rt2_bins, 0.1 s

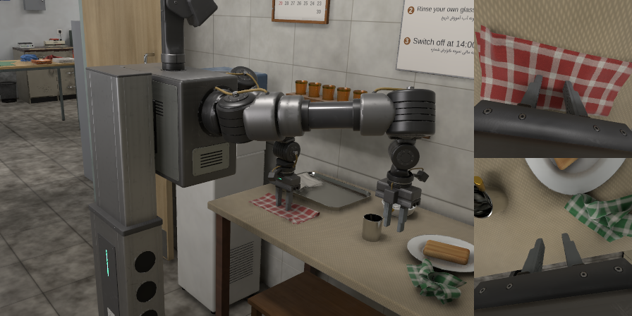R 467 -466 121, 0 0 -100, -1 -100 0, 32. L 494 -13 16, 0 0 -100, 1 100 0, 38. Base. Camera -636 -1086 689, 61 73 -31, 77 -64 2

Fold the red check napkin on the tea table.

0 128 128 128 128 128 128 181 128 128 126 128 128 128 167 128 128 128
